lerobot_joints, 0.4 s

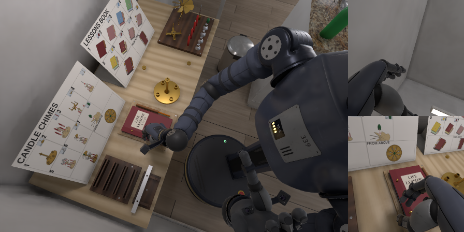R joints 19 13 -41 109 -14 -113 113, 484 -139 106, 27 18 -95, 27 -96 -10, 21, tips 15 29 124, 24 65 125, 6 65 126, -10 40 66, -22 39 59. L joints 8 7 -24 140 14 25 51, 319 82 620, 16 -70 70, -3 -71 -70, 96, tips 15 12 123, 21 -106 124, 4 -106 125, -13 -107 122, -28 -104 102. Torso joints 792. Camera 462 65 898, -12 -35 -93, -98 20 6
{"right_j1.pos": 18.7, "right_j2.pos": 13.4, "right_j3.pos": -41.4, "right_j4.pos": 109.4, "right_j5.pos": -14.3, "right_j6.pos": -112.9, "right_j7.pos": 113.5, "right_grip.pos": 22, "right_thumb_x.pos": 14.7, "right_thumb_y.pos": 28.5, "right_thumb_z.pos": 124.1, "right_index_x.pos": 23.8, "right_index_y.pos": 65.1, "right_index_z.pos": 125.3, "right_middle_x.pos": 6.3, "right_middle_y.pos": 64.8, "right_middle_z.pos": 125.6, "right_ring_x.pos": -10.1, "right_ring_y.pos": 40.1, "right_ring_z.pos": 65.9, "right_little_x.pos": -21.6, "right_little_y.pos": 39.1, "right_little_z.pos": 59.4, "left_j1.pos": 8.1, "left_j2.pos": 7.0, "left_j3.pos": -23.6, "left_j4.pos": 140.2, "left_j5.pos": 14.5, "left_j6.pos": 24.8, "left_j7.pos": 50.8, "left_grip.pos": 100, "left_thumb_x.pos": 15.1, "left_thumb_y.pos": 12.0, "left_thumb_z.pos": 123.1, "left_index_x.pos": 21.1, "left_index_y.pos": -105.6, "left_index_z.pos": 124.2, "left_middle_x.pos": 4.0, "left_middle_y.pos": -106.2, "left_middle_z.pos": 125.3, "left_ring_x.pos": -12.6, "left_ring_y.pos": -106.9, "left_ring_z.pos": 121.5, "left_little_x.pos": -28.1, "left_little_y.pos": -104.4, "left_little_z.pos": 102.2, "t1.pos": 792.4}

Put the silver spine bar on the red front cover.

{"right_j1.pos": 25.9, "right_j2.pos": 10.2, "right_j3.pos": -51.2, "right_j4.pos": 102.4, "right_j5.pos": -11.2, "right_j6.pos": -111.0, "right_j7.pos": 105.7, "right_grip.pos": 22, "right_thumb_x.pos": 14.6, "right_thumb_y.pos": 28.6, "right_thumb_z.pos": 124.1, "right_index_x.pos": 23.8, "right_index_y.pos": 65.0, "right_index_z.pos": 125.2, "right_middle_x.pos": 6.1, "right_middle_y.pos": 64.3, "right_middle_z.pos": 125.1, "right_ring_x.pos": -10.1, "right_ring_y.pos": 40.1, "right_ring_z.pos": 66.1, "right_little_x.pos": -21.5, "right_little_y.pos": 39.3, "right_little_z.pos": 59.6, "left_j1.pos": 8.2, "left_j2.pos": 7.0, "left_j3.pos": -23.5, "left_j4.pos": 140.3, "left_j5.pos": 14.5, "left_j6.pos": 24.6, "left_j7.pos": 50.9, "left_grip.pos": 100, "left_thumb_x.pos": 15.0, "left_thumb_y.pos": 12.0, "left_thumb_z.pos": 123.1, "left_index_x.pos": 21.1, "left_index_y.pos": -105.6, "left_index_z.pos": 124.2, "left_middle_x.pos": 4.0, "left_middle_y.pos": -106.2, "left_middle_z.pos": 125.3, "left_ring_x.pos": -12.6, "left_ring_y.pos": -106.9, "left_ring_z.pos": 121.5, "left_little_x.pos": -28.2, "left_little_y.pos": -104.4, "left_little_z.pos": 102.2, "t1.pos": 791.4}
